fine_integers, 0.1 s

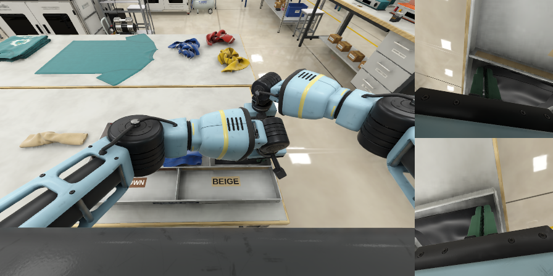R 617 -197 851, 5 -5 -100, 1 -100 5, 4. L 466 -195 849, 24 -17 -96, -1 98 -17, 5. Base. Head 0 52. Camera 160 0 1363, 62 0 -79, 0 -100 0
61669,-19735,85118,30918,135,765,388,46599,-19474,84886,-435,28868,-2505,526,0,0,0,3,9080

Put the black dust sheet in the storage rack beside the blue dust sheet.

61668,-19731,85117,30912,142,765,1888,46499,-19474,84786,-436,28868,-2508,826,8,7,0,-9,9071
